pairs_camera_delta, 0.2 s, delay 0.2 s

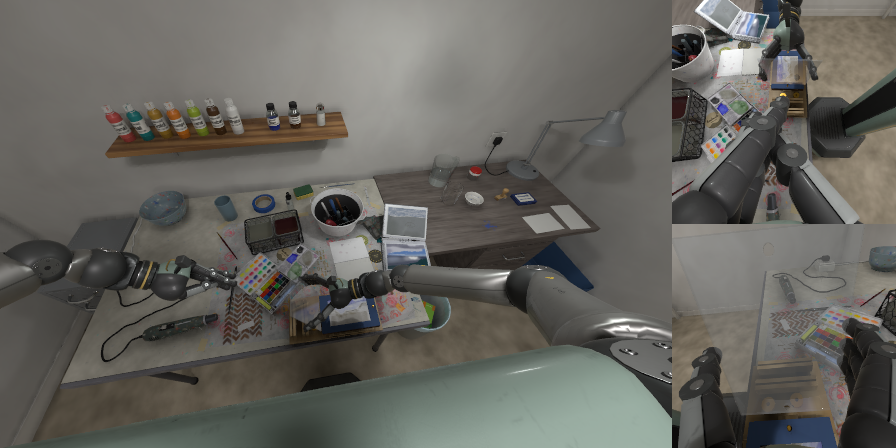R -92 242 735, -94 29 19, -12 -78 61, 126, tips 0 -79 143, 23 69 146, 0 69 146, -23 69 146. L -286 160 593, 72 32 61, 11 82 -57, 0, tips 0 -22 143, 23 -3 154, 0 -32 158, -23 -10 156. Base. Head -9 52. Camera 888, 0 -62 -78

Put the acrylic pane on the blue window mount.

R: position x=+44 y=-1 z=+9 rotation rx=+1.8 ry=+12.8 rz=-11.0 grip=-10 thumb thumb_x=+0 thumb_y=+16 thumb_z=+6 index index_x=+0 index_y=-8 index_z=+2 middle middle_x=+0 middle_y=-7 middle_z=+2 ring ring_x=+0 ring_y=-8 ring_z=+2 | L: position x=+0 y=+0 z=+0 rotation rx=+0.0 ry=+0.0 rz=+0.0 thumb thumb_x=+0 thumb_y=-15 thumb_z=-10 index index_x=+0 index_y=-6 index_z=+1 middle middle_x=+0 middle_y=+18 middle_z=-1 ring ring_x=+0 ring_y=+0 ring_z=+0 | base forward=+0 left=+0 turn_left=+0.0 | head pan=-0.1 tilt=+0.0
